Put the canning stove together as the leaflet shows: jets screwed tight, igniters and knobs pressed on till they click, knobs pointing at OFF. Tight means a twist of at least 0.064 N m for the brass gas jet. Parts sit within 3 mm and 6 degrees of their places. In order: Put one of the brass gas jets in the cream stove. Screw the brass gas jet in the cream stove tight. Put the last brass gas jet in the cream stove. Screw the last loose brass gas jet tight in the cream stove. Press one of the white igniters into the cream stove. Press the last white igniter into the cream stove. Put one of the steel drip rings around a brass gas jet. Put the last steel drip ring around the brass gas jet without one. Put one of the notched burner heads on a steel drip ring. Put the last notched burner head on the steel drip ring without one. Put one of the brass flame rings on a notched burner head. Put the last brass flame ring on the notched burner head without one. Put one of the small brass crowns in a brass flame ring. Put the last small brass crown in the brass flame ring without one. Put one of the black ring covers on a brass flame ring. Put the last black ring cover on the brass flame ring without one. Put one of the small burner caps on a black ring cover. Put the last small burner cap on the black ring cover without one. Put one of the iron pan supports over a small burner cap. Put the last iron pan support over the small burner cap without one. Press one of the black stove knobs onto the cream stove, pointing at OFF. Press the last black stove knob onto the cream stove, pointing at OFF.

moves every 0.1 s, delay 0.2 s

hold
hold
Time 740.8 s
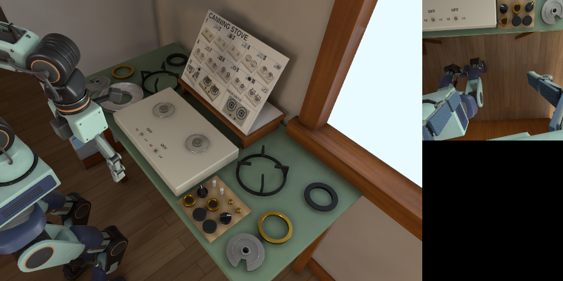C549 R434641360500600500577500436138e349555369

Re499502491
Re498503484
hold
Re499502494
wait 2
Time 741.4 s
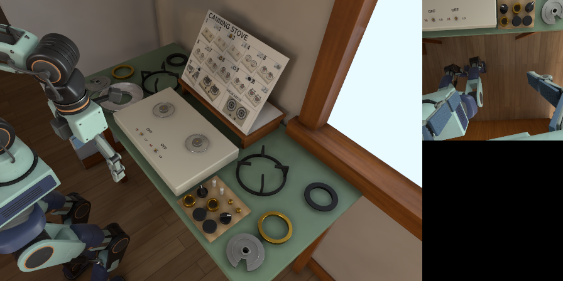C549 R434641360500600500577500436138e348556365

hold
hold
B505496495
B514489485
B524480474
B532473466
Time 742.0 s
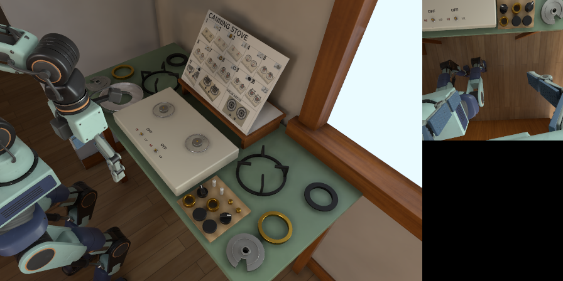C549 R435641360500600500577500436138e349556365

B537469461
B537468460
B535470461
B530475467
B522482475
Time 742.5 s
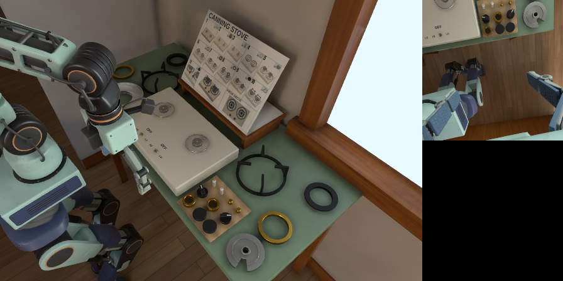C549 R456642351500600500567500426138e373556368

B512490487
hold
hold
hold
hold
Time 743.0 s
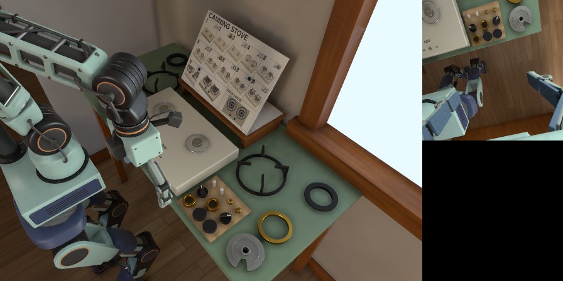C549 R464642346500600500562500422138e381556369

hold
R508509503500500500460
R517518507500500500460
R524524510500500500460
R525525510500500500460
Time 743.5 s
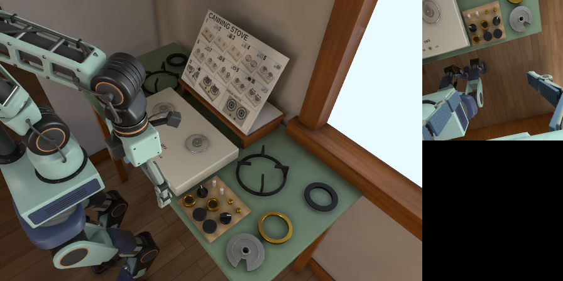C549 R465643347500600500562500422138e382556370

R526526510499500500460e554502558
R534533512499500499460e557511547
R541542513500500499460
R546547517500499499460
R546548519500499499460
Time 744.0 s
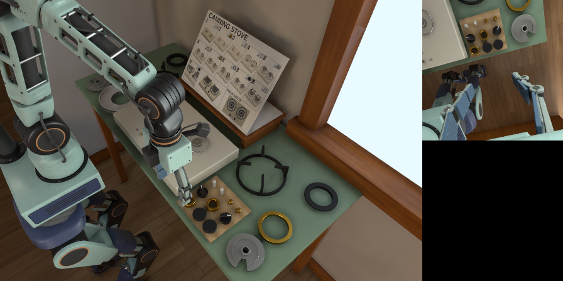C549 R482660353499600500562501422071e417559399

R545546518
R545546518
R544546518
R542546517e540536509
R537543515
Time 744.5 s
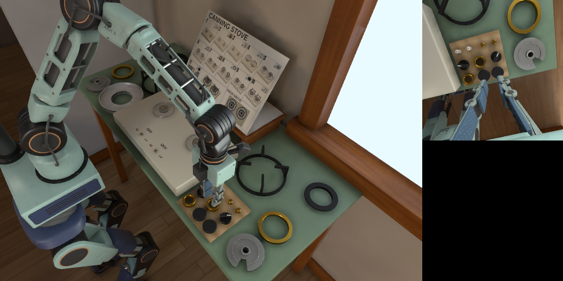C549 R506686362498600500563501422024e446576407

R531538513
R521529508
R513522505
R507513503
R503504501500499499500
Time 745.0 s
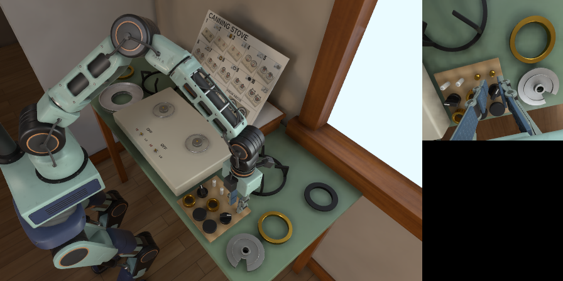C549 R522705368499600500563501422024e459590409

hold
hold
hold
hold
R500506501
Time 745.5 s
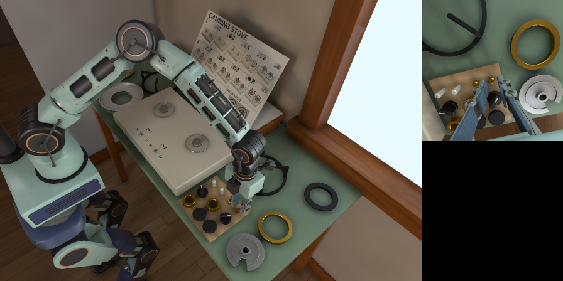C549 R523709369500600500564500423024e461592408

R500513501
R499513500
R499509500500500500476
hold
hold
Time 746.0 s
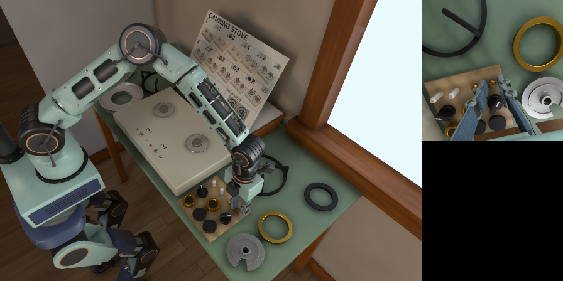C549 R523713369500600500564500423022e462594408

hold
hold
hold
hold
hold
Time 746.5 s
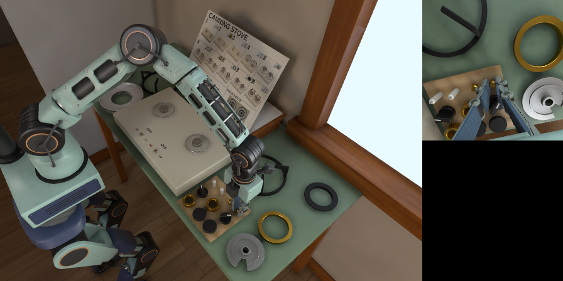C549 R523714369500600500564500423014e462594408

R500488500
R499476502500498500500e490488504
R494470508500493500500e485482507
R489472516500487500500
R482476528500480500500
R475480538500473501500
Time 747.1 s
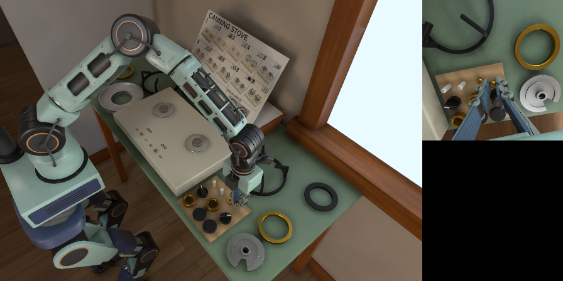C549 R522704371501600500569500428014e458589409

R468486547499466501500
R463491552500460501500e462474510
R461493555500456501500
R461494556500454501500
R463494556500453501500
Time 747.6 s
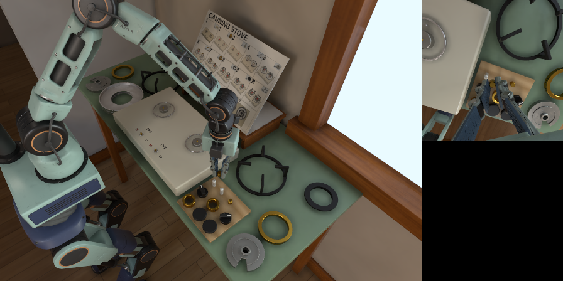C549 R504695398501600500599499489014e436571415

R464495555500452501500
R465495554500451501500
R466495553500452501500e478491501
R466495554501452501500e481494503
R467495555501453501500
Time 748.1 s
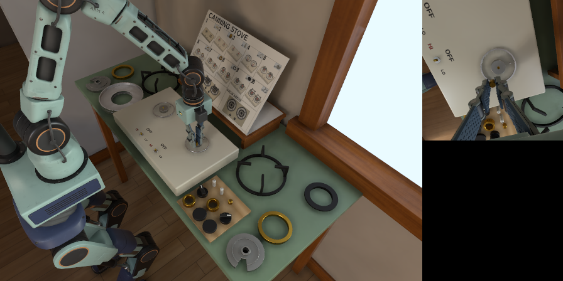C549 R484692428501600499569500572014e420563415

R465495556500454501500
R463495556500456500500
R463497553501460500500
R466499550501465501500
R472504542501473501500
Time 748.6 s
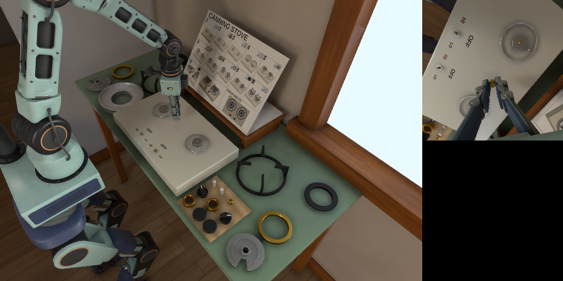C549 R465690458501600499492501600014e413562418

R478509533501480501500
R485512522501488501500
R491513512500494500500
R496509504500497500500
R499503501501499500500
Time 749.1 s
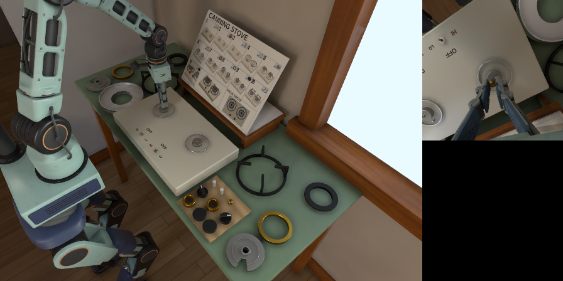C549 R455694474500600499459501591014e413565425

R501500499e497500501
hold
hold
hold
R500501500
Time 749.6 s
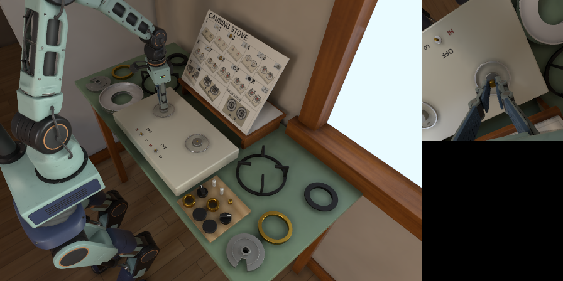C549 R455695474500600500458500591014e413565425

R500502500
R500504500
R500505500
R500505500
hold
hold
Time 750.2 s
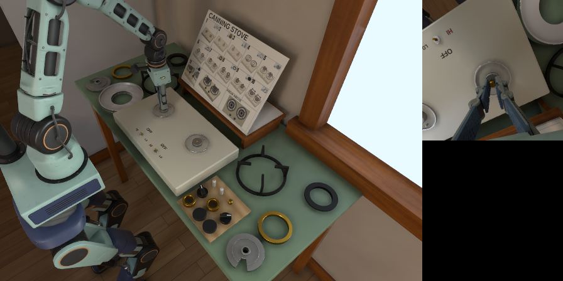C549 R454697474500600500458500591014e413565426

R502501500500524500500
R502501500499548500500
R502501500500557500500
R502501499500559499500
R501501499500559499500e486503512
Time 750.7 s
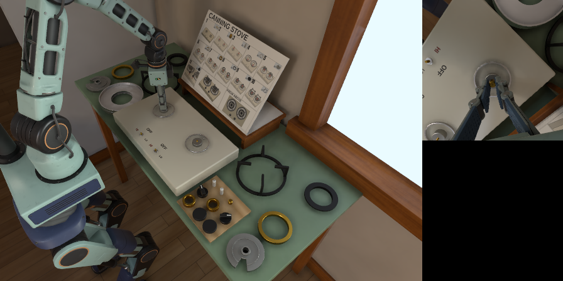C549 R454697474500600500513500599014e411566428

R501501500500558500500
R501501500499559500500
R501501500499559500500
R501501500500558499500e486505512
R501501500500558499500
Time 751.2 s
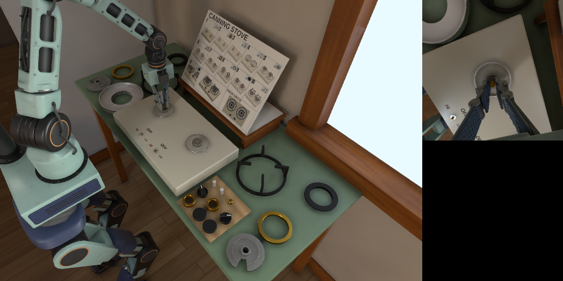C549 R454697474499600500594501535014e405567434

R501501500500559500500
R501501500500559500500e485507514
R501501500499559499500
R501501500499559499500
R501501500500558500500
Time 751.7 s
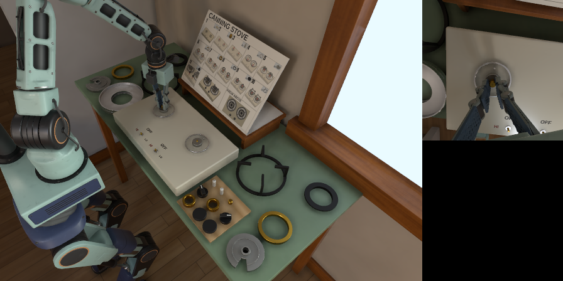C549 R454697474500600500574500433014e397570440

R501501500500558500500e482512516
R501501500500559499500
R501501500499558499500
R501501500500559500500
R501501499500558499500e482517517
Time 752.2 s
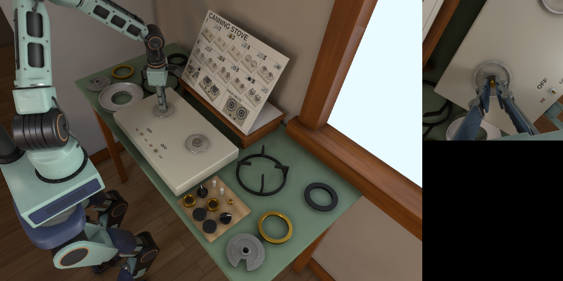C549 R454697474500600500475500403014e388576448

R501501500499558499500
R501501500499559499500
R502501499500558500500e484521516
R502501499500558500500
R501501499499559499500
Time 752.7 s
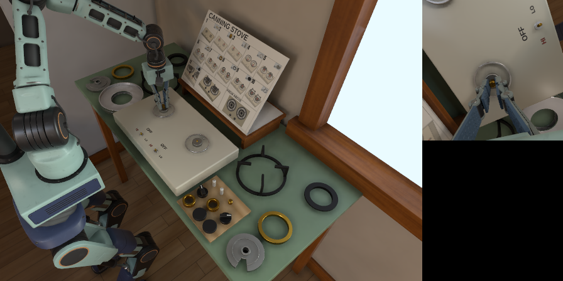C549 R454697474500600500406500465014e381583455

R501501499499558499500
R501501499499559500500e488524515
R501501499499553500500
R501501499499534499500
hold
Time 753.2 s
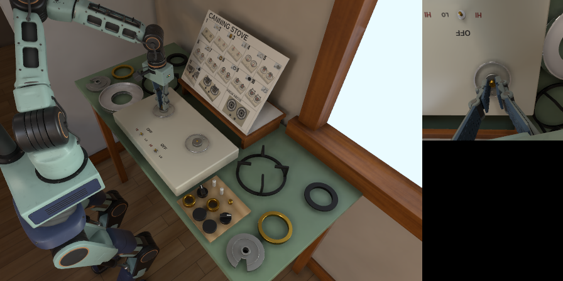C549 R454697474500600500432500574014e373596463

hold
hold
R501501499500500500514
R501501499500500500508
hold
hold
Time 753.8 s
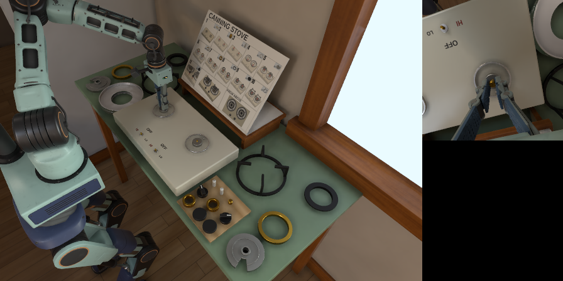C549 R455697474500600500441500580018e373597464

R500500500499487500500
R500499500499464500500e504489494
R500498500500449500500
R499499500500443500500
R500500500500443500500e511480487
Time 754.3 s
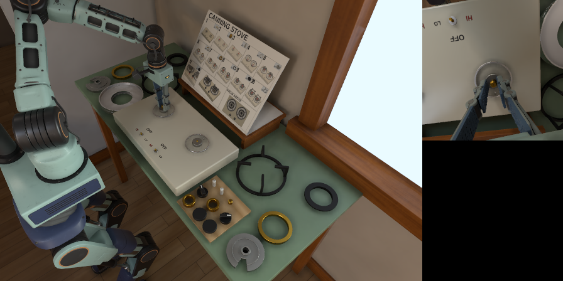C549 R455697474500600499416501555022e375593461

R500500500500442500500
R500499500500442500500e513481486
R500499500500443501500
R500500500500443501500
R500500500500443500500e515484485
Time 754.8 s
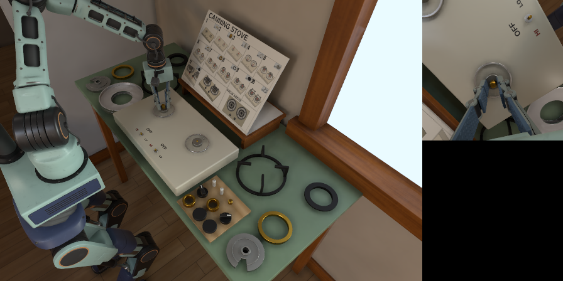C549 R455697474501600500407501462022e380584455

R500499500500443500500
R500499500500444500500
R501499500500443500500e516487485
R500500500500442500500
R500500500500443500500
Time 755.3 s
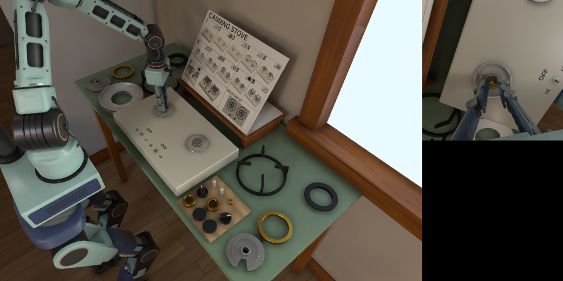C549 R455697474500600500500500400022e391574445

R500500500500443501500e515492488
R500500500500443501500
R500500500500443500500
R500500500500444500500
R500500500500443500500e512495490
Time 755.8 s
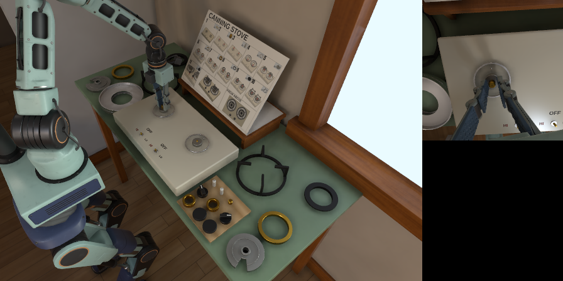C549 R455697474500600500588500453022e399569438

R500499500500443500500
R499500500500443500500
R500500500500442500500
R501500500500443500500e511498492
R500500500500443500500
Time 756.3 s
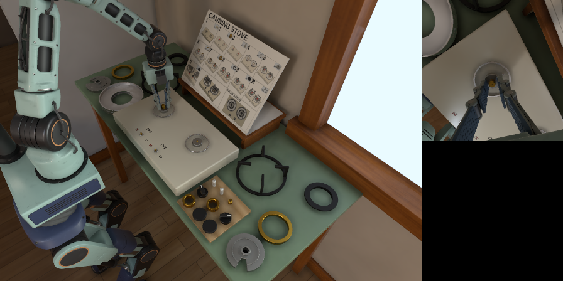C549 R455697474500600500584500555022e406567432

R500500500500442500500
R500500499500443500500
R500500500500443500500
R500500500500443500500e509500494
R500500500500443501500e515500489
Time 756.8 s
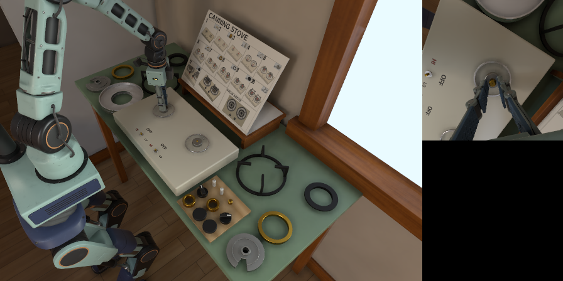C549 R455697474500600500502500600022e411566428

R499500500500456500478e519500487
R501500500500479500500
R500500500500495500500
R501500499
hold
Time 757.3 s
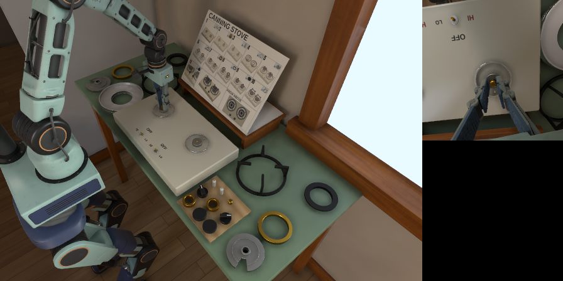C549 R454697474500600500427500568015e418565423

hold
R501500499500513500500e503500498
R501500499500536500500
R501500499500553500500
R501500499500558500500
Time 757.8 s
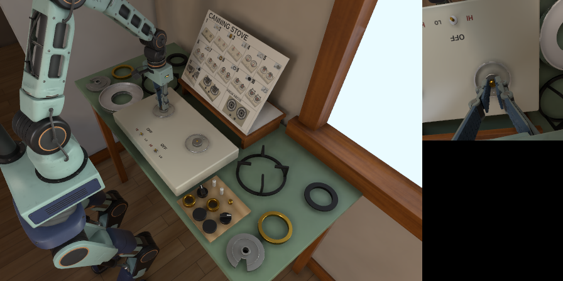C549 R454697474500600500431501573013e419565423

R501500499500558500500
R501500499500558500500
R501500499500558500500
R501500499499558499500
R501500500499557499500
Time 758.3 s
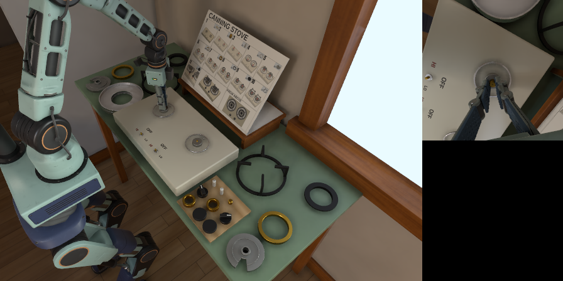C549 R454697474500600500527500596013e415565426

R501500500500558500500e486503511
R501500500500558500500
R501500500500557499500
R501501500500558499500
R501501500500557500500
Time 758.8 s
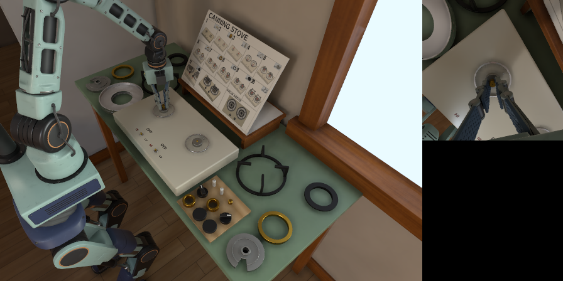C549 R454697474499600500599501510013e407567431

R502501500500557500500
R502500500500558500500e485506513
R502500500499558499500
R503500500499557499500
R503501499500558499500
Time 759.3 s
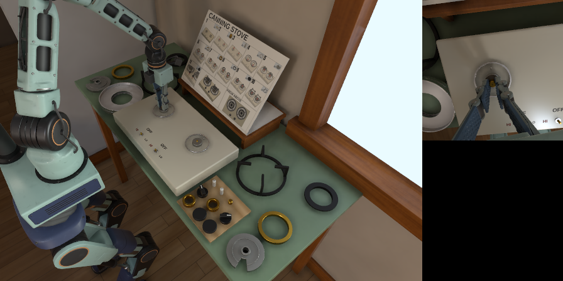C549 R454697474499600500557501418013e400569437

R502501499500557499500
R502501499500558499500
R502501499499557499500e482511517
R502501499499558499500
R502501499499557499500
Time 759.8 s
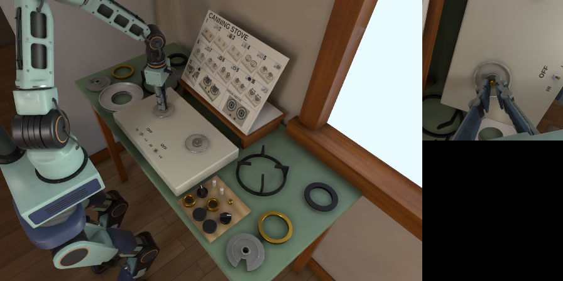C549 R454697474500600501454500411013e392573444

R502501499500557499500e481516517
R502501499499558499500
R502500499499558499500
R502500498499557499500
R501500498500557499500e483521516
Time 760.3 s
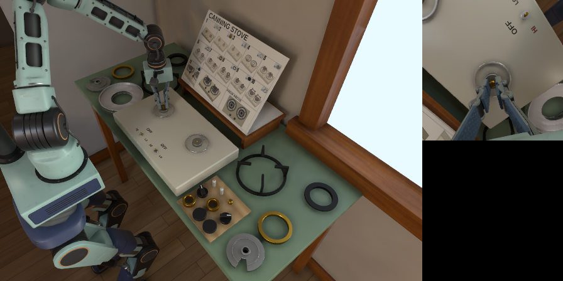C549 R454697474500600500400500499013e383581452

R501500498499557499500e480527520
R501500499499544500500
R501500499499522500500
hold
hold
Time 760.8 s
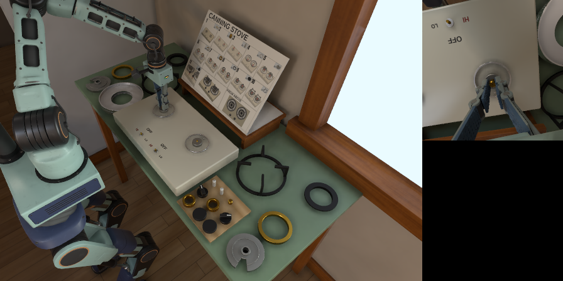C549 R454697474500600500439500579013e377590460

R501500499500499499514
R501500499500499499508
hold
hold
R499500500499496500500
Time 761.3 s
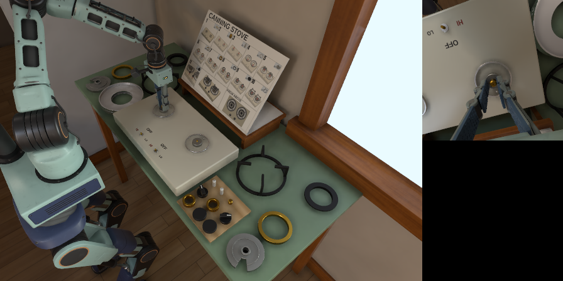C549 R455697474500600500441500581021e376590459

R499500500499476500500e503495496
R500499500500455500500
R500499500500445501500
R500499500500444501500e514482486
R500499500500443500500
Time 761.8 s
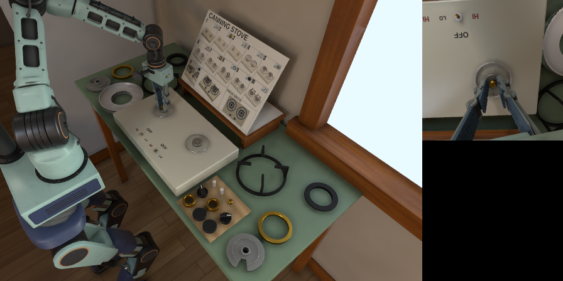C549 R455697474501600500411501546021e380585456

R500500500500443500500
R500500500500443500500
R500500500500444500500e515486486
R500500500500444500500
R500500500500443501500
